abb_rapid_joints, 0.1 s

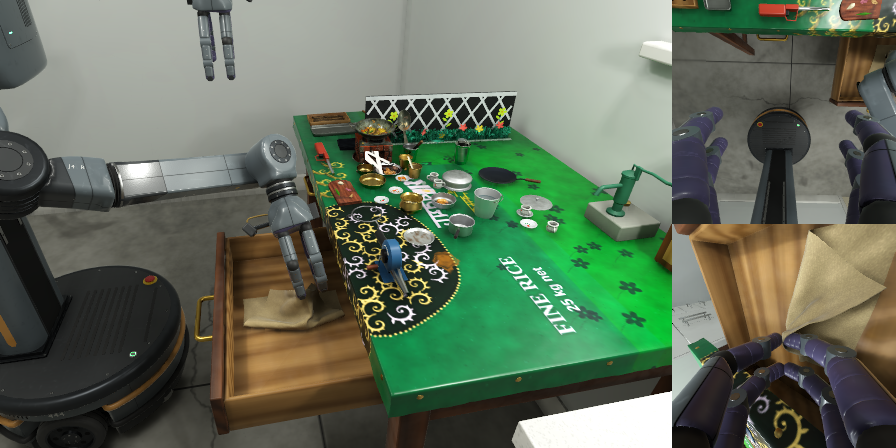R joints 27 41 -48 83 8 -90 -58, 666 -475 698, 18 -64 -75, 4 76 -64, 0, tips 22 -10 177, 22 8 176, -22 7 176, -22 -7 176. L joints 93 27 -84 93 -87 98 -24, 534 -34 1020, 0 0 -100, 0 -100 0, 151, tips 22 88 176, 22 -88 176, -22 -88 176, -22 88 176. Torso joints 596. Camera 585 -1127 1268, 17 82 -54, 98 -20 0
T_ROB_R: MoveAbsJ [27.0,40.8,-48.2,83.0,7.9,-89.9,-57.6], vmax, fine, tool0;
T_ROB_R: g_MoveTo 0.0;
T_ROB_R: Set_thumb [22.0,-10.3,176.6];
T_ROB_R: Set_index [22.1,8.4,176.5];
T_ROB_R: Set_middle [-22.1,7.0,176.0];
T_ROB_R: Set_ring [-22.1,-7.3,175.9];
T_ROB_L: MoveAbsJ [92.9,26.9,-83.5,92.9,-87.0,97.7,-23.7], vmax, fine, tool0;
T_ROB_L: g_MoveTo 151.3;
T_ROB_L: Set_thumb [22.1,87.6,175.9];
T_ROB_L: Set_index [22.1,-87.6,175.9];
T_ROB_L: Set_middle [-22.1,-87.6,175.9];
T_ROB_L: Set_ring [-22.1,87.7,175.9];
Set_torso [596.4];

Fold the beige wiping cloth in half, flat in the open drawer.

T_ROB_R: MoveAbsJ [27.2,39.8,-48.7,82.6,7.3,-90.3,-57.0], vmax, fine, tool0;
T_ROB_R: Set_thumb [22.0,-2.5,173.1];
T_ROB_R: Set_index [22.1,-3.5,171.0];
T_ROB_R: Set_middle [-22.1,-3.4,171.4];
T_ROB_R: Set_ring [-22.1,2.8,171.5];
